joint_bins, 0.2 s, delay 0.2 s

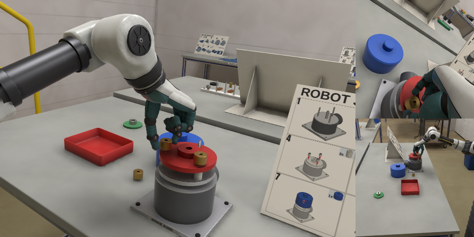R joints 23 62 89 54 -74 12, 496 -582 154, 1 0 -100, 97 -23 1, 17, tips 16 24 124, 15 70 125, 7 43 74, -10 40 66, -21 39 59. Torso joints 335. Base. Camera 79 -900 387, 77 54 -33, 60 -80 8

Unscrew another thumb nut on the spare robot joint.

128 128 128 128 128 128 37 128 131 128 128 126 128 128 128 128 128 128 128 128 128 128 128 128 128 128
